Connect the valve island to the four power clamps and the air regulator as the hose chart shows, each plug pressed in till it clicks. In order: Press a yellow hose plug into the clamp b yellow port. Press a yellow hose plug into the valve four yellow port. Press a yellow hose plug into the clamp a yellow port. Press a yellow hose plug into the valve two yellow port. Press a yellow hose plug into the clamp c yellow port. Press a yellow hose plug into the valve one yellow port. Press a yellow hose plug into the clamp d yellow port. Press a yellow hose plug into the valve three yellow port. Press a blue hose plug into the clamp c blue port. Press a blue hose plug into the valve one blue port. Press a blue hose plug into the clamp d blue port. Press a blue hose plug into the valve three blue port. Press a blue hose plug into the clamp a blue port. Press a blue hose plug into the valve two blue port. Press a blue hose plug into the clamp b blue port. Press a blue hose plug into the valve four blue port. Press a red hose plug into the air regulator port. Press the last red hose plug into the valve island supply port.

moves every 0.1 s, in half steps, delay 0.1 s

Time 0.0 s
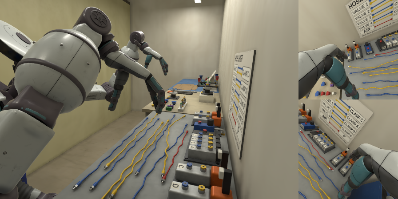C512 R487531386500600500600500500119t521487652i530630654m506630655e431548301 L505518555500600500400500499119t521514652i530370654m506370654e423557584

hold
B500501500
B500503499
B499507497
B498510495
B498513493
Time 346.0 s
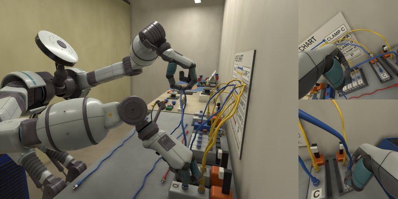C512 R525582368532592522560499420000t525542632i527570635m509556578e378554372 L531524430508600499403508523000t524453634i528434636m509444578e470508543

R499514502
R501520503
R502526501
R502530501
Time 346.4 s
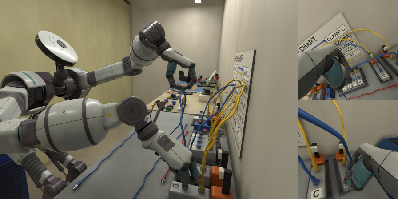C512 R524583368532592522559499420000t526543632i527570634m509556578e378554372 L531524430508600499403509523000t524453634i528434636m509444578e470508543

R502534501
R504534501t500514495i503487494
hold
hold
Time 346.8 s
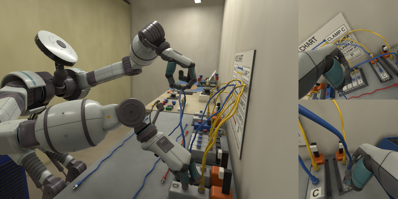C512 R524583368533592522559498420000t527543631i530570635m509556578e377555372 L530524430509600499403509523000t524453634i528434636m509444578e470508543

hold
hold
R506536500
R506538500
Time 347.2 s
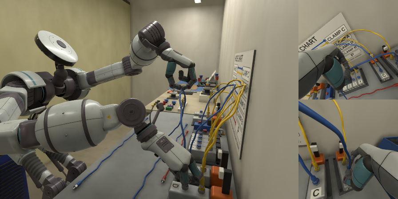C512 R524583368533592522559498420000t527543631i531570635m509556578e377555372 L530524430509600499403509523000t524453634i528434636m509444578e470508543

R504540499
R506542500501500503500
R506542500
hold
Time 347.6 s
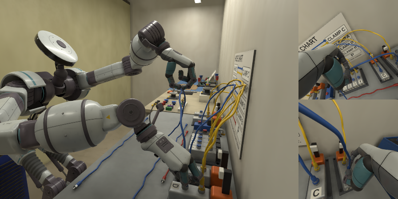C512 R524583368533592522559498419000t527543631i531570634m509556578e377555372 L530524430509600499403509523000t524453634i528434636m509444578e470508543

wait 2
R506544500
R506548500
R506550500
hold
R506552500
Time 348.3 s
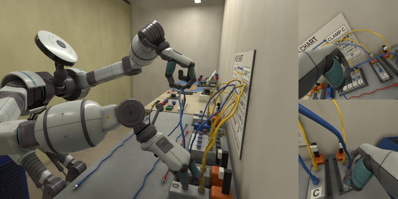C512 R524583368534591522559498419000t527543631i531570634m509556578e377555372 L530524430509600498403509523000t524453634i528434636m509444578e470508543

hold
hold
R506532500e502498501
R506516500
R506508500
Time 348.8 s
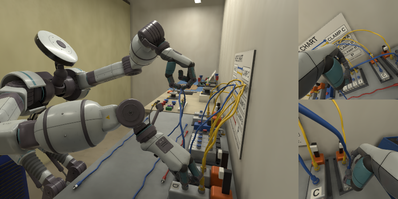C512 R524583368533592522559499419000t527543631i531570635m509556578e377554372 L530524430509600499403509523000t524453634i528434636m509444578e470508543

R504502499
hold
hold
R500498500t503512494i499486491
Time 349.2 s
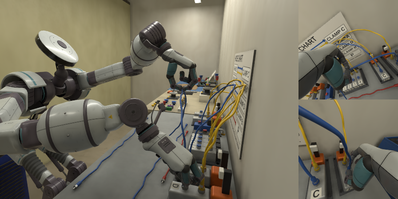C512 R525583368532592523559499420000t524544632i531570636m509556578e378554372 L531524430508600499403508523000t524453634i528434636m509444578e470508543

hold
hold
hold
hold
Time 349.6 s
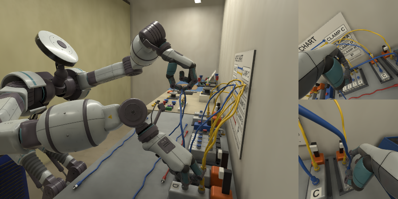C512 R524583368532592523559500420000t524544632i535568636m509556578e378554372 L531524430508600499403508523000t524453634i528434636m509444578e470508543

hold
hold
R502498501t503509496i495488492
R502500501t501503499i497496498
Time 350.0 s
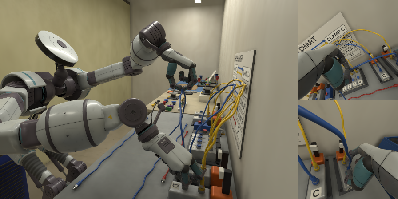C512 R525583368532592523559499420000t524544632i534569636m509556578e378554372 L531524430508600499403508523000t524453634i528434636m509444578e470508543

Rt500499500i501500500
hold
Ri502500500
Rt500499500i501501500
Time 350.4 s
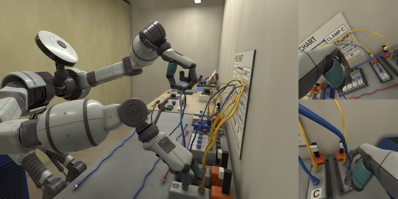C512 R525583368532592523559499420000t524542632i535570636m509556578e378554372 L531524430508600499403508523000t524453634i528434636m509444578e470508543

Rt500497500i499505499m500499504
Rt501493501i496510499m500499507
Rt501492501i493509499m500501509
Rt501496501i494505500m500500508
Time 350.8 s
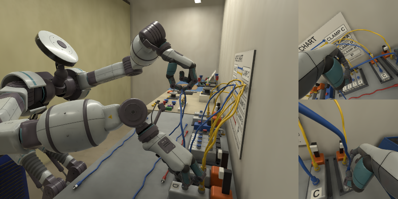C512 R525583368532592523559499420010t524537633i531578635m509555585e378554372 L531525430508600499403508523000t524453634i528434636m509444578e470508543

Rt500501500m500500507
R502502501i498499500m500499505
R504502501i498499500
R503502503m500500502
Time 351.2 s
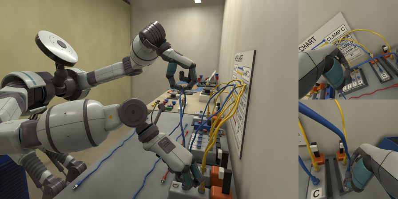C512 R525584368532592523559499420009t524537633i527579635m509554592e378554372 L531525430508600499403508523000t524453634i528434636m509444578e470508543

hold
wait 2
Rt500502500i500496500
Rt500504500i501495500
Ri501495500
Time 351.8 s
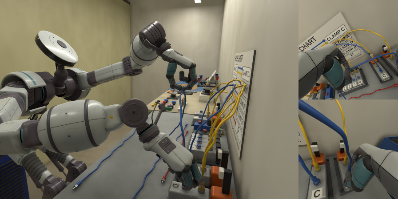C512 R525584369532592523559499420006t524539633i526576635m509554593e378554372 L531525430508600499403508523000t524453634i528434636m509444578e470508543

Rt500503500i501495500
Rt500503500i500495500
Rt500498500i500495500
Rt500501499i500498499
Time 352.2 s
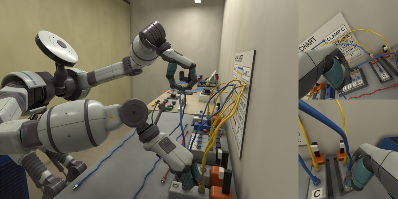C512 R525584369532592523559499420002t524540633i527571636m509554593e378554372 L531525430508600499403508523000t524453634i528434636m509444578e470508543

Rt501506497i502493496m500500497
Rt501513494i502489493m500499496
Rt502514493i503488492
Rt502514494i503486492m500500496
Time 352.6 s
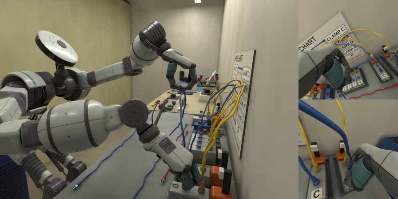C512 R525584368532592523559499420000t524543632i527571636m509554590e378554372 L531525429508600499403508523000t524453634i528434636m509444578e470508543

Rm500500496
Ri501485492m500500496
Rm500500496
Rt502510495i498487492m500500496
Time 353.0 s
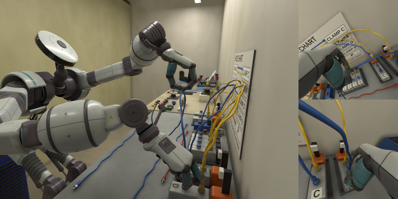C512 R525584369532592523559499420000t523544632i530571636m509554584e378554372 L531525430508600499403508523000t524453634i528434636m509444578e470508543

Rt502506498i498491495m500500496
Rt503505498i500492495m500500496
Rt502507497i502490494m500501497
Rt502509497i502489494
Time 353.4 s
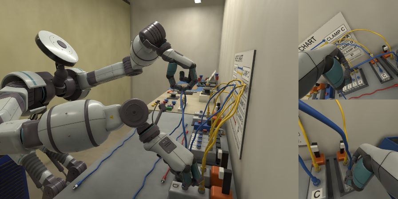C512 R525584369532592523559499420000t524543633i527571636m509555580e378554372 L531525430508600499403508523000t524453634i528434636m509444578e470508543

Rt502510496i502487493m500502499
Rt502512495i503486492
Rt502513494i503485491
hold
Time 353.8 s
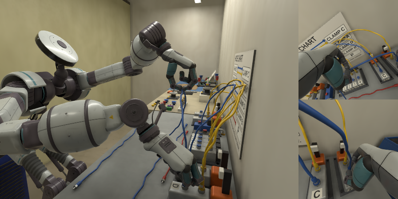C512 R525584369532592523559499420000t524543633i527571636m509556579e378554372 L531525430508600499403508523000t524453634i528434636m509444578e470508543

hold
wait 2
R498504499
R498508499
R497514501
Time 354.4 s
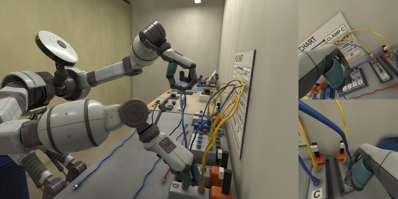C512 R525584369532592523559499420000t524543633i527571636m509556579e378554372 L531525430508600499403508523000t524453634i528434636m509444578e470508543

R499522502
R500526500
R500526500
R500524500
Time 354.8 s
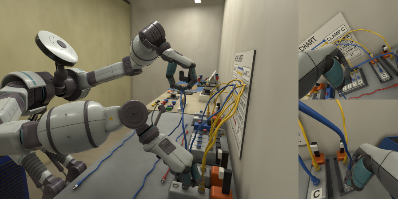C512 R525585369532592523559499420000t525543633i527571636m509556579e378555372 L531524430508600499403508523000t524453634i528434636m509444578e470508543

R499520502
hold
hold
hold
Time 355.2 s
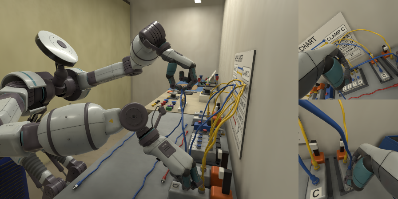C512 R525587369532592523559499420000t525543633i527571636m509556579e378556372 L531525430508600499403508523000t524453634i528434636m509444578e470508543

hold
hold
hold
hold
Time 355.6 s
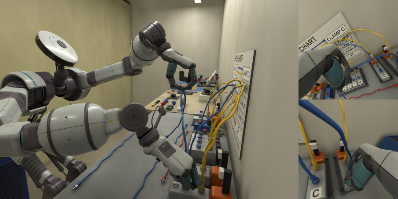C512 R525587369532592523559499420000t525543633i527571636m509556579e378556372 L531524430508600499403508523000t524453634i528434636m509444578e470508543

R500500500
R499490502
R499484502
R499480502
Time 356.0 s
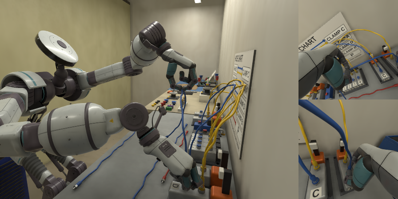C512 R525586369532592523559500420000t524543633i527571636m509556579e378555372 L531525429508600499403508523000t524453634i528434636m509444578e470508543

R497478501
hold
R497488501
Rt503514494i503483490
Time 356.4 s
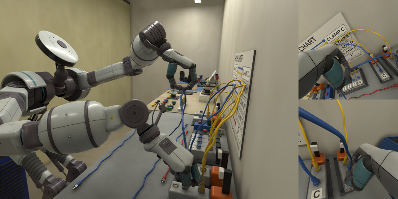C512 R526584369532592523559499420000t523544633i527571636m509556579e378555373 L531525429508600499403508523000t524453634i528434636m509444578e470508543

hold
hold
hold
Rt503512495i500486491
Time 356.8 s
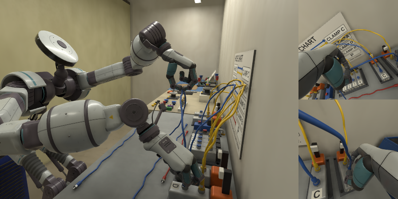C512 R525583369532592523559499420000t523544633i530569636m509556579e378555372 L531525429508600499403508523000t524453634i528434636m509444578e470508543

Rt503507497i499489493m500500499
R497496501t502505498i498492495
R497494501t503505498
Rt503508497i501490494
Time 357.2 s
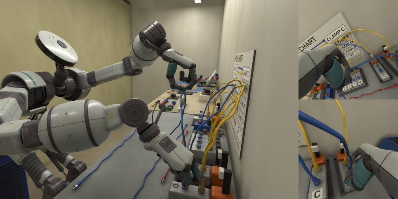C512 R526583369532592523559499420000t523543634i527570636m509556578e379555373 L531525430508600499403508523000t524453634i528434636m509444578e470508543

Rt503510495i502489493
Rt504512495i503487493m500500501
Rt504513494i503486491
R497492501t502506497i501493496
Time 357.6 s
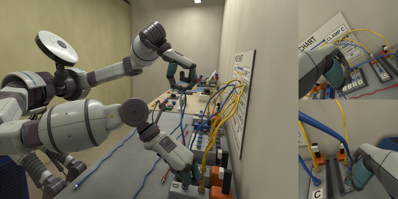C512 R526583369532592523559499420000t524543634i528570636m509556578e378555372 L531525429508600499403508523000t524453634i528434636m509444578e470508543

R502480507t499499500i499500500m500500499
R508462513m500500499e511480504
R513444517t500498500i500501500e521472507
R515448518t500497500i499505500m500499504e524476510 Le499496504
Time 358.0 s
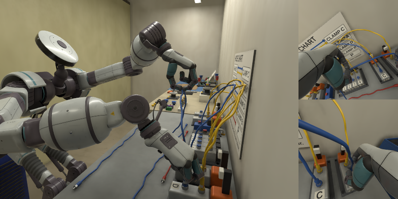C512 R527576371532592523559499420000t524543634i527570636m509556578e381551373 L531524430508600499403508523000t524453634i528434636m509444578e470508542

R516460516t500494500i499508499m500498508
R511476510t500497500i499506499m500499510
Rm500499509
R500498500m500500507
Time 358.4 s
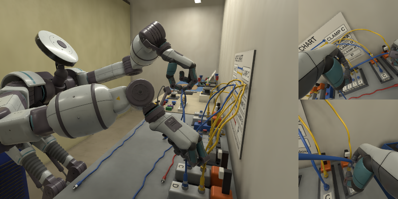C512 R530570373532592523559499420007t524538634i526577635m509554588e384549375 L531525430508600499403508523000t524453634i528434636m509444578e470507543

Rm500500506
R500500500m499501505
Rt501501500
hold
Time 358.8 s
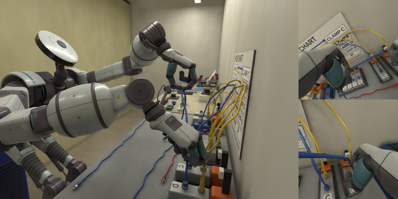C512 R530570373532592523559499420007t524539634i526578635m508554594e384549375 L531525430508600499403508523000t524453634i528434636m509444578e470507543

R503504499
hold
hold
Rm501500500
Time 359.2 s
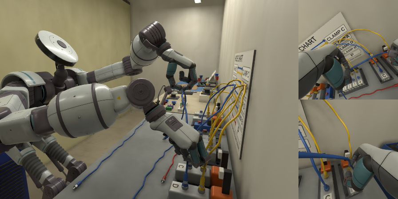C512 R530570373532592523559499420006t524539634i526578635m509555594e385549375 L531525430508600499403508523000t524453634i528434636m509444578e470507543

hold
Rt500501500i500498500m500500499 L500502500t501491496
Rt500505500i501495500 L499508502i501508496
L498514506t501492496
Ri501495500 L497526509i501507496
Rt500503500i501495500 L496536513
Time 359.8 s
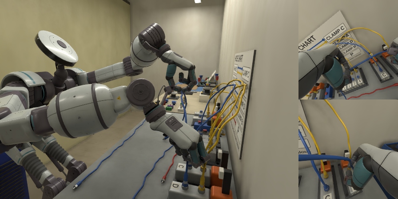C512 R530570373532592523559499420000t524544634i527573636m508555593e385549375 L530528431509600499403509523000t524453634i528434636m509444578e471509545

Rt499503500i500495500 L494548519e516520533
Rt500504500i500495500 L490556522t501493496
Rt500504500i500495500 L491568527
R498498499t500505499i500495499 L489578528497498501500
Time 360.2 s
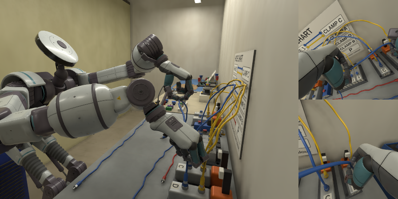C512 R530570373532592523559499420000t524548634i527567636m508554593e385549375 L529540435509600499403509523000t524453634i528434636m509444578e475515553

R498498499t500505499i501495499 L490582530e520540547
R499498502t500505499 L489578528500500500500e516538539
R497498501 L490568524e513532532
R497498501t500506499 L491560520
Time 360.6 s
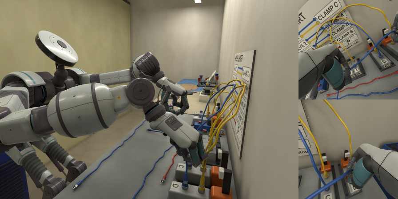C512 R529570373532592523559499420000t524550634i528565636m508554593e384549375 L526558442510600498403510522000t524453634i528434636m509444578e479524562

R496498501t500501499i500499499 L494550519
R497494501t501503498i501496498m500500499 L494536513
Rt501506496i501494496m500499496 L496518507
Rt501507496i501493496
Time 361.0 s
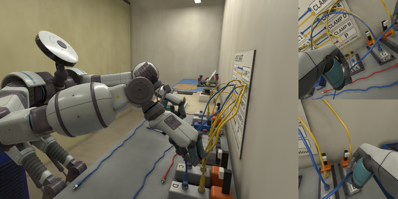C512 R529569374532592523559499420000t524550634i528565636m508554592e384549375 L525565444509600498403510522000t524453634i528434636m509444578e480528566

Rt501507496i501493496m500500496 L500500500
Rm501500496
Rm501500496
Rm500500496
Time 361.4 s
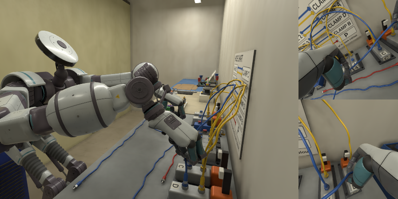C512 R529569374532592523559499420000t523550634i528565636m509554587e384549375 L525565444509600498403509522000t524453634i528434636m509444578e480528566

Rm500500496
Rm500500496
Rm500500496
Rm500500497
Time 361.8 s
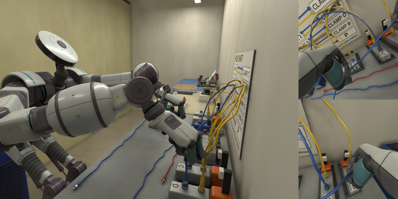C512 R529569374532592523559499420000t523550634i528565636m509554582e384549375 L525565444509600498403509522000t524453634i528434636m509444578e480528566

Rm500501497
hold
Rm500502499
hold
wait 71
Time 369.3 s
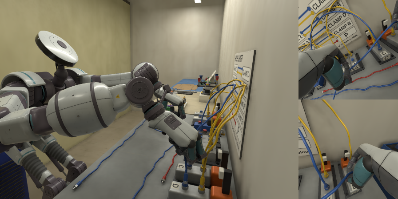C512 R529569374532592523559499420000t523550634i528565636m509556579e384549375 L525565444509600498403509522000t524453634i528434636m509444578e480528566

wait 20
R498488506497498501500 L502490507
R496474513496496501500 L503480516t501496497i501503497m500501502
R492458523493492502500 L497476528499506502500t500504499i499493499m500502508
R488446530492490504500e502472501 L484482541501512503500t500511500i498486499m500501509e504490550
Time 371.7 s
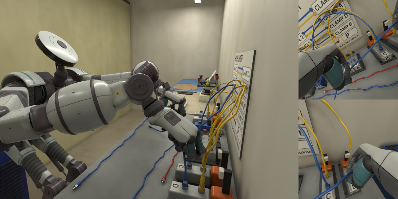C512 R528565376530593521562498422000t523550634i528565636m509556579e384547375 L525562447509600498403509524000t524454633i528433635m509445581e481527569

R485426537491488503500e504462501 L475488557501518503500t500513501i498484500m500500507e504494571
R481418544488486504500e507460504 L462494568501524504500t500509501i499489501m500499508e505502584
R480416554487482506500e513458506 L456504576503528505500i499496500m500500506
R479416563485480508500e512458508 L452514581502532507500t500501499
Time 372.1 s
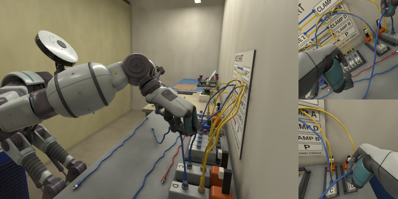C512 R524549385526595516570493429000t523550634i528565636m509556579e385539375 L518561461507600498409507540013t524465634i526418635m509445592e481527587

R476420572483480507500e513458511 L447516583502534507500
R471424581482478509500e513458511 L447516583504534508500e488524604
R468432582482478509500e513460511 L447528575504532508500e487532589
R469440578482478509500e513464511 L456548563504528508500
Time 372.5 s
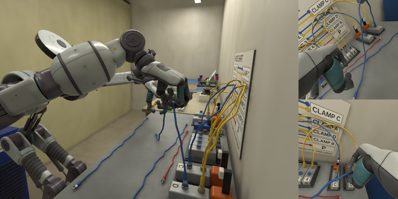C512 R517531403518598505582487444000t523550634i528565636m509556579e387531377 L505566480503600499423503563013t524466633i526418635m509446593e479533609

R476440572485478508500e515460513 L471554535502518507500e490532547
R476452564487482508500 L483566513501508504500e495530521
R480452552490486505500 L492554497499504502500
R482470542492488506500 L494556498
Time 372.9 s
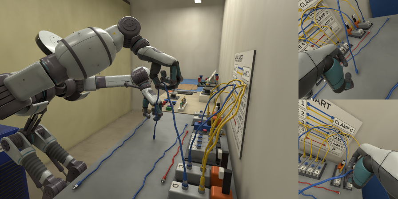C512 R512521416514599497589486456000t523550634i528565636m509556579e390523380 L502579482500600500427501568013t524466633i526418635m509446593e478540616

R489476532492490504500 L499536496
R493484521495494503500 L499524496
R496490511 L499512497
L498504499
